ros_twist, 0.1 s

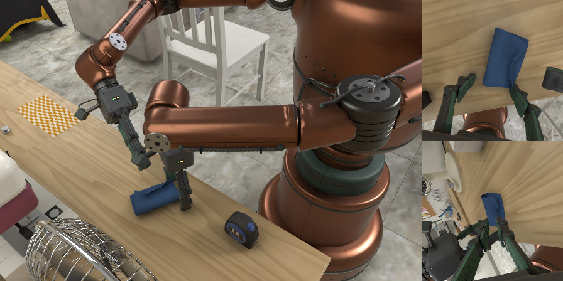R 612 -319 819, 27 77 -58, -20 -54 -82, 19. L 600 -219 768, 0 -1 -100, -47 -88 0, 85. Camera 971 173 1466, -56 -43 -71, -61 80 -1

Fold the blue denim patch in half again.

right_twist: {linear: {x: 0.000, y: 0.000, z: 0.000}, angular: {x: 0.00, y: 0.00, z: 0.00}}
right_gripper: {position: 0.019}
left_twist: {linear: {x: 0.000, y: 0.000, z: 0.000}, angular: {x: 0.00, y: 0.00, z: 0.00}}
left_gripper: {position: 0.084}
